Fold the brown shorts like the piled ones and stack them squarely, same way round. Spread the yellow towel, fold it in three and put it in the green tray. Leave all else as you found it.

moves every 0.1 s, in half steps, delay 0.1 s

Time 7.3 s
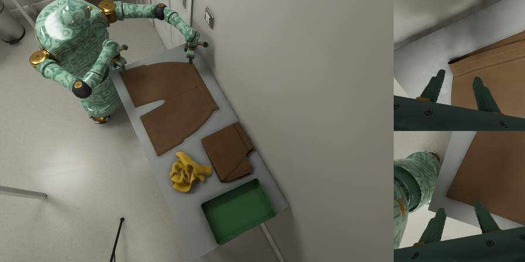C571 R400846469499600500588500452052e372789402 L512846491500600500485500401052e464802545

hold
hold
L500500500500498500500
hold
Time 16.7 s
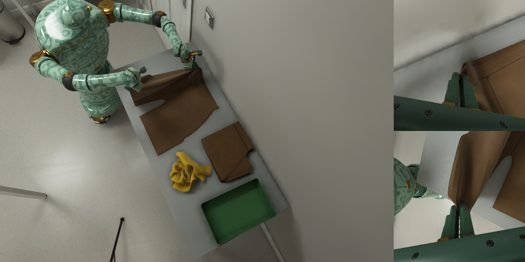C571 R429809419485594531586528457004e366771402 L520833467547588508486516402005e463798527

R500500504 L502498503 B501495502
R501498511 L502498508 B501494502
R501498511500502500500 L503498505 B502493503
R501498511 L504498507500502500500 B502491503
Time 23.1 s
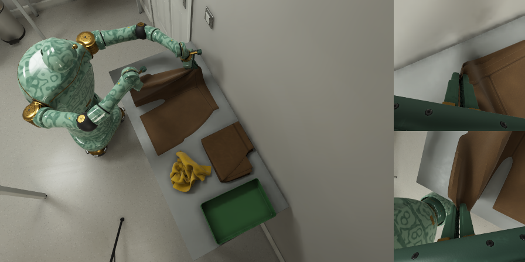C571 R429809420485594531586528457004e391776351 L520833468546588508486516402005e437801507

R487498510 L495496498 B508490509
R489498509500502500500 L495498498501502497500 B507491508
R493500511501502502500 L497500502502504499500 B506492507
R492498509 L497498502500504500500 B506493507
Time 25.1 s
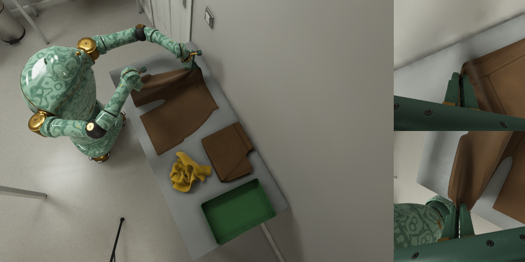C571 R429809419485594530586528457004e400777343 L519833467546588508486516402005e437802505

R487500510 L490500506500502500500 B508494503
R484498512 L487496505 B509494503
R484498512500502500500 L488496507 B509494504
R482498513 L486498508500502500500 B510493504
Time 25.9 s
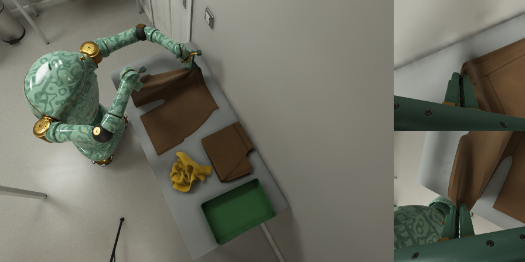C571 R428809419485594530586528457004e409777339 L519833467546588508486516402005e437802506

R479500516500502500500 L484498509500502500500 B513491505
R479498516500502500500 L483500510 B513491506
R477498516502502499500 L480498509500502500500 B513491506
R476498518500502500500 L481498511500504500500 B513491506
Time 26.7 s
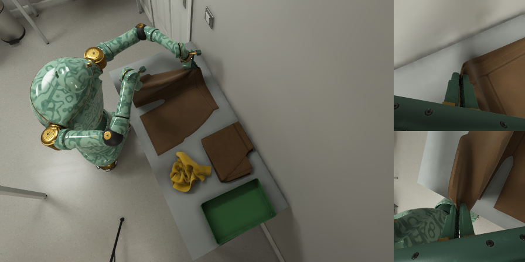C571 R428809419484594531585528456004e421777335 L519833467546588507486516402005e437803506

R477498520500502500500 L481498511500502500500 B514491506
R478498517 L483498510500504500500 B514491506
R478498517500502500500 L482498513 B514490505
R477498516e502508515 L480498509500502500500 B514490505
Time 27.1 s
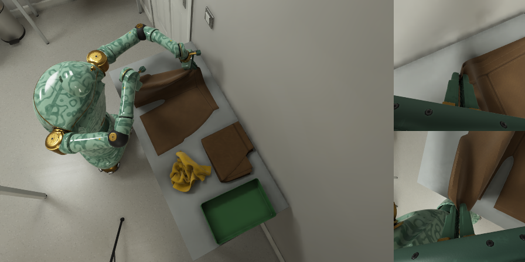C571 R428809419484594530586528457004e427777334 L519833467547588507485516402005e436803506

R477498516502502499500 L482496508 B514491506
R478500517 L483498510500502500500 B513492506
R480500518500502500500 L484500512 B512492505
R479498516500502500500 L484498509500502500500 B512491505
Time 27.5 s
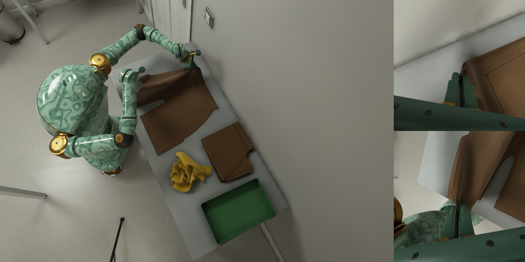C571 R427809419485594531586528457004e433778333 L518833467547588507486516402005e436802505

R480498514500502500500 L483496507 B512492505
R482498513500502500500 L485498506500502500500 B511493504
R483498514 L485500511500502500500 B511493504
R482498513501502502500 L486498508 B510493504
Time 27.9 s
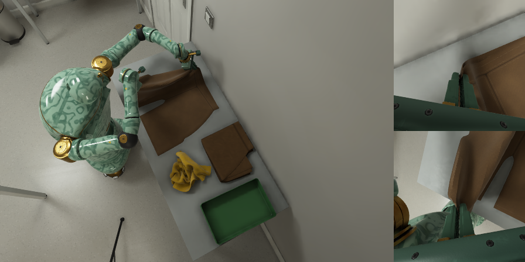C571 R427809419485594531586528457004e437778333 L518833466546588507486516402005e435802505

R483498510501502502500 L487496505502502499500 B509493504
R485498511500502500500 L488498507 B508494504
R485498511 L490498506500502500500 B508495503
R487498510 L491498505 B507495503
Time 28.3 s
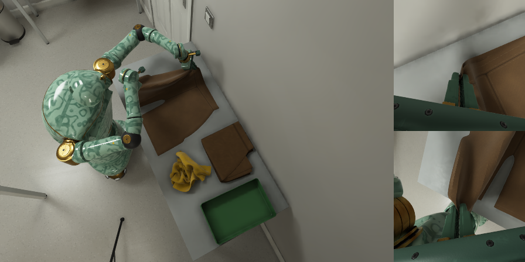C571 R427809419485594531586528456004e440778333 L518833466547588508486516402005e434802504

R490498506 L491498505 B506496503
R490498506500502500500 L490498503 B506496502
R492500507 L493500504500502500500 B505497502
R495500503 L497500502 B503498502
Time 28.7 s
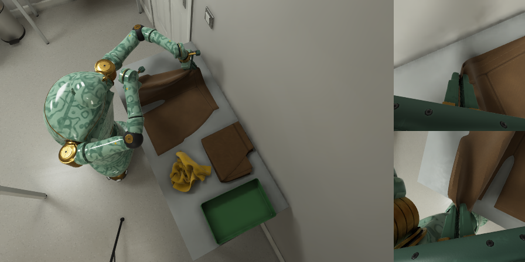C571 R427809419485594531586528456004e443778333 L518833466547588508486516402005e434801503

R493498504 L495498503 B502498501
B502498500
hold
hold
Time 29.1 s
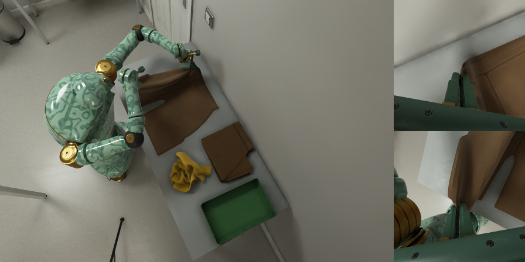C571 R427809419485594531586528456004e443778333 L518833466547588507485516402005e434801503

hold
hold
hold
hold
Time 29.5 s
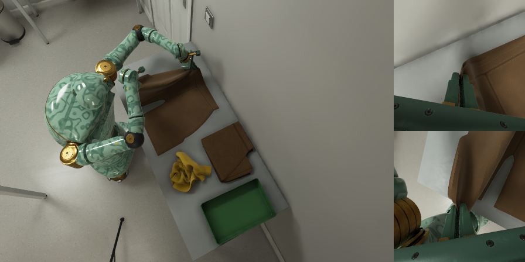C571 R427809419485594531586528456004e443778333 L518833466547588507485516402005e434801503

hold
hold
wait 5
R515496473504500502500 L510494485504498502500
R532492447509500504500 L520490470507494505500
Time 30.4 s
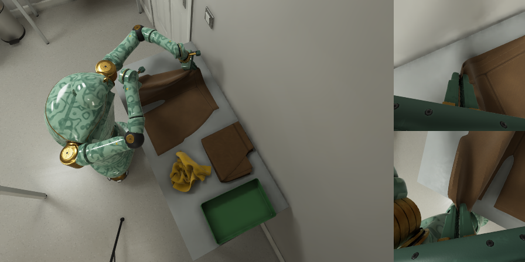C571 R427809418485594531586528457004e444778330 L518833466546588508486516402005e436801502

R540492433510500506500 L524488461510494506500
R537494435508500507500 L523488464510494506500
R533498440507500505500 L522492467509494504500
R534502439507500505500 L521496465509494504500
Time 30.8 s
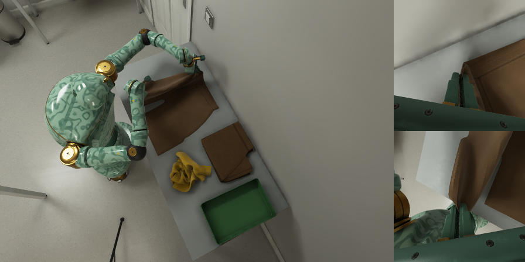C571 R436807405481591538584535459004e446783314 L523831458541590515489522403005e447801493

R533506437507500505500 L521498460510494506500
R532510438509498504500 L523500459510494506500
R529514438509498504500 L522504458508494507500
R527520439507500505500 L520508459508494507500
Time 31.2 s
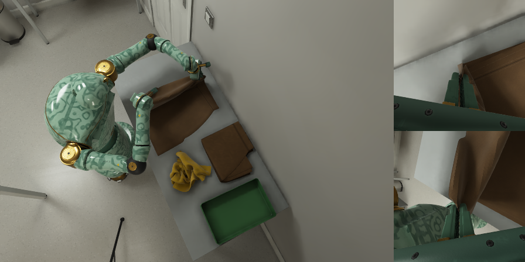C571 R443809391478587544583540462004e445790299 L529831450536590524492528404005e457800482

R527526439506500506500 L520510459508496507500
R526532440506500503500 L519514457508496507500
R526538440506500503500 L519518457510496506500
R527542441506500503500 L520522459509496504500
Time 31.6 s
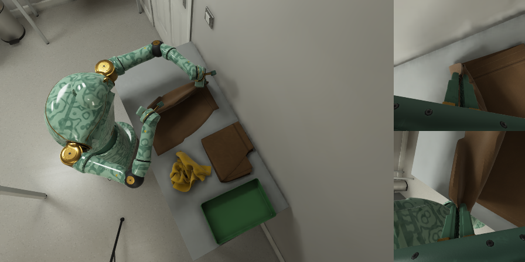C571 R450816378476584549582545464004e441798285 L533834440529591531493534406005e464799470

R526546444507500505500 L520524461507496505500
R526548444506500503500 L518526462507496505500
R525550447505500504500 L517526465509496504500
R523550450505500504500 L516526468509496504500
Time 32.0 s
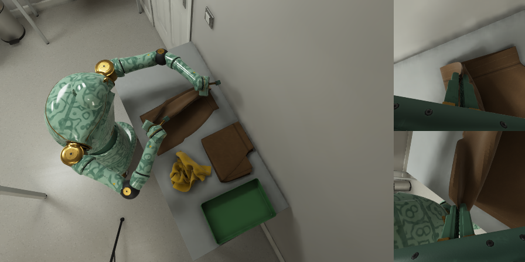C571 R456826365474580554581549467004e436806275 L537840432524590537495539408005e470801457

R520552454505500504500 L514524472506498503500
R518550458505500502500 L513522474506498503500
R518548462505500502500 L511522478506498503500
R516548463504500502500 L509522479506498503500
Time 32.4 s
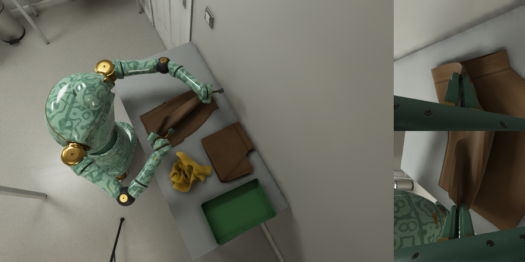C571 R461837356472577557579552469004e431812269 L541845426520588543496544410005e472803445

R514548467504500502500 L508520482506498503500
R513544470504500502500 L506518485506498503500
R507526480 L502510492
hold
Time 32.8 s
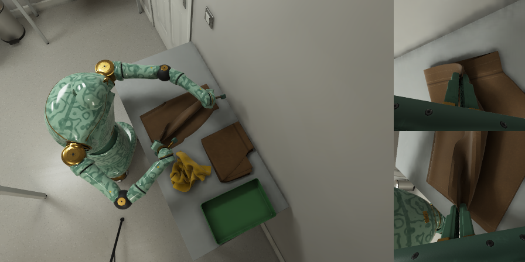C571 R464847349470574560578555471004e428816267 L542850422517587547496548412005e473804437

R498498501500500500500
hold
hold
hold
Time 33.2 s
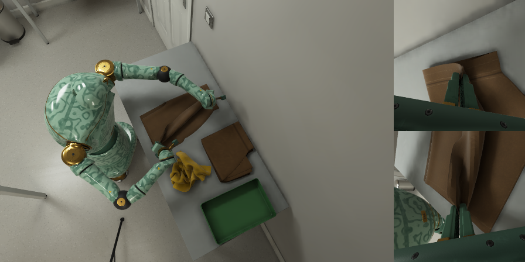C571 R464848349470574560578555471004e428816267 L542850422517587547496548412005e472804437

R493482511 L496488509
R487466521 L493478516
R484462528 L489476520
R484464528 L488478519
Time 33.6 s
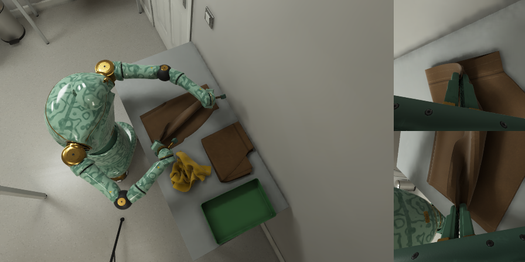C571 R463843351470574560578555471004e429815268 L541847424517587547496548412005e472803441

R486466524 L489480518
R486470524 L491482517
R486476524e509502511 L491486517
R486478524 L490488515
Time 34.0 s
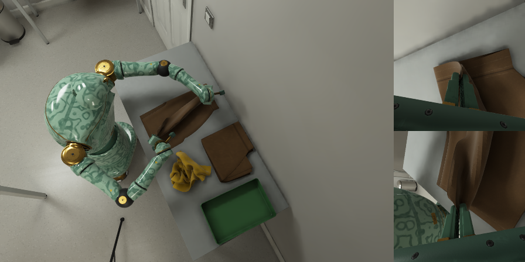C571 R460837357470574560578555471004e431813270 L539844427517587547496548412005e472802447

R487482521 L490490515
R489484520 L492492514
R492490514 L493494508
hold
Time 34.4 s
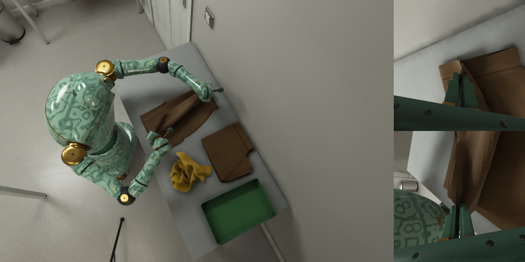C571 R457833362470574560578555471004e433813273 L538842430517587547496548412005e471801450

R497498499
hold
hold
hold
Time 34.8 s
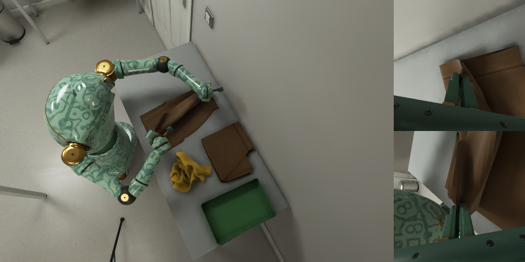C571 R457833362470574560578555471004e433813272 L538842430517587547496548412005e471801450

hold
L500498500500500500500
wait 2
L498498501500500500500
R494490510499500498500 L496496505
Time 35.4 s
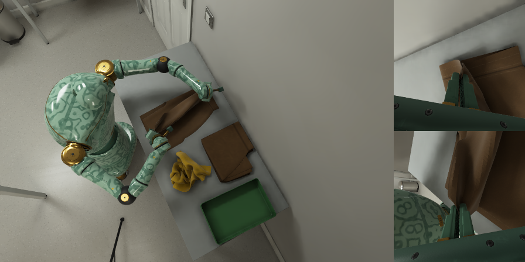C571 R457833362470574560578555471004e433813272 L538842430517587546496548412005e471801450

R485478527 L492492514497500499500
R479468540496500498500 L489488520496500498500
R476466543495500498500 L489486520496502498500
R476468543495500498500 L490488519497502499500
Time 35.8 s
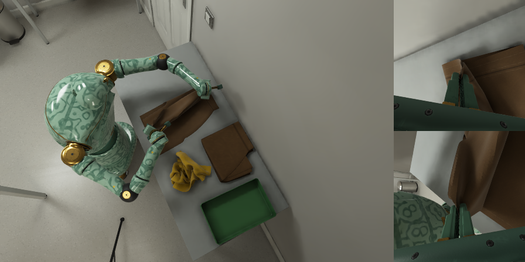C571 R453827369471576558579553469004e437810277 L536840434518588544496546411005e470800456

R478468542496500498500 L490488519497502499500
R478468542496500498500 L490488519
R476470543496500498500 L488488519496500498500
R476472543496500498500 L489490518496500498500
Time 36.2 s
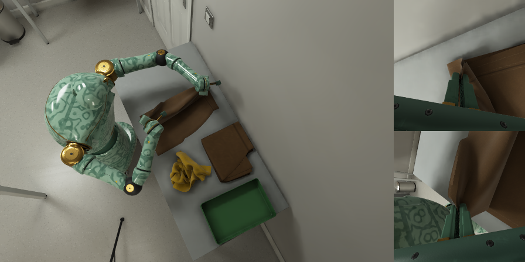C571 R449821378473579555580550467004e441805285 L534838438519589542495544410005e468799462

R476472543496500498500 L490492519497502499500
R477472541496500498500 L489492518497502499500
R477474541496500498500 L489492518496502498500
R476476543496500498500 L491492517
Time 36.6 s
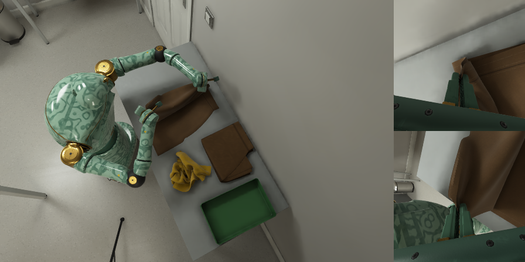C571 R444816387474581552581548466004e445799294 L532836442521589539495541409005e466799468

R476476543496500498500 L491492517497500499500
R484482532 L492494514497500499500
R490490515499500498500
L498498501
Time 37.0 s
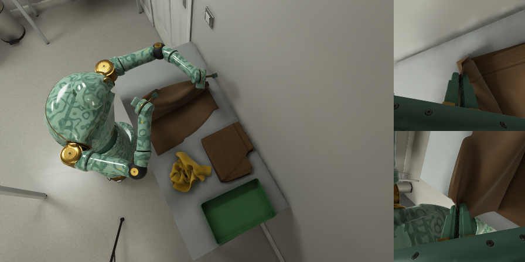C571 R441812394475583550581546465004e446795300 L531836445522590538494540408005e464799471

hold
hold
hold
hold
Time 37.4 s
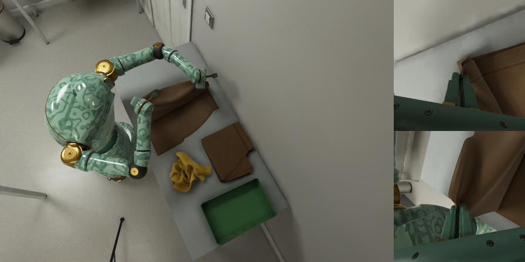C571 R440812394476583550582546465004e446795300 L531835445522590538494540408005e464799471

hold
hold
hold
hold
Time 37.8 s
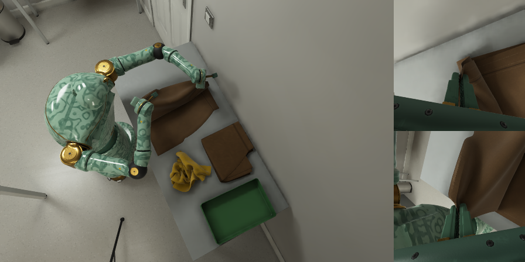C571 R440812394475583550582546465004e446795300 L531835445522590538495540408005e464799471

hold
hold
hold
hold
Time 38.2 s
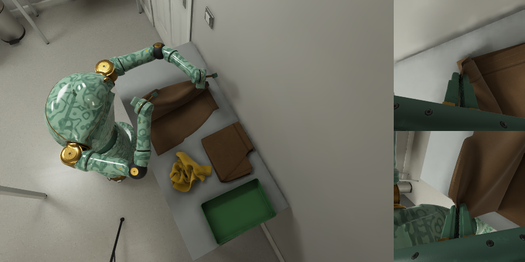C571 R440812394475583550582546465004e446795300 L531835444522590538495540408005e464799471

R493486513 L494492510
R488474523 L490484519
R485472527 L488482523
R488474523 L489484518
